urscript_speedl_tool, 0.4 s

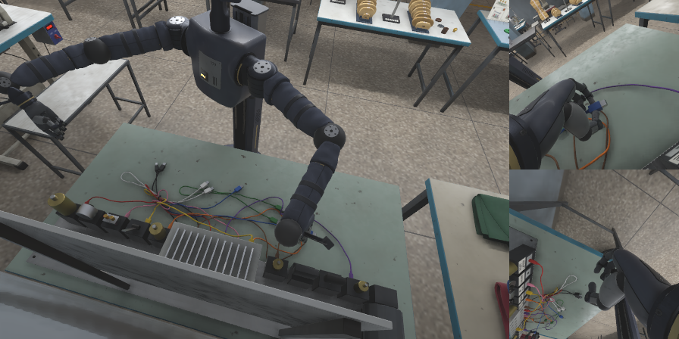R -679 709 619, 84 34 -41, -31 94 15, 10, tips 18 29 107, 18 65 108, 6 43 74, -10 41 66, -22 40 59. L 226 804 297, 24 97 -10, -42 0 -91, 5, tips 19 -33 107, 19 -60 108, 7 -45 63, -10 -43 56, -22 -42 51. Base. Camera 862, 4 82 57, 100 -5 0

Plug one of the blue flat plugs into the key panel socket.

speedl(in_tool([0.000, 0.000, 0.000, 0.00, 0.00, 0.00]), a=5) # right
rq_move(227) # right
set_thumb([0.000, 0.000, 0.000]) # right
set_index([0.000, 0.000, 0.000]) # right
set_middle([0.000, 0.000, 0.000]) # right
set_ring([0.000, 0.000, 0.000]) # right
set_little([0.000, 0.000, 0.000]) # right
speedl(in_tool([0.055, 0.019, 0.027, -0.14, 0.00, 0.45]), a=5) # left
rq_move(255) # left
set_thumb([0.000, 0.000, 0.000]) # left
set_index([0.000, 0.000, 0.000]) # left
set_middle([0.000, 0.000, 0.000]) # left
set_ring([0.000, 0.000, 0.000]) # left
set_little([0.000, 0.000, 0.000]) # left
set_base([0.000, 0.000, 0.000])
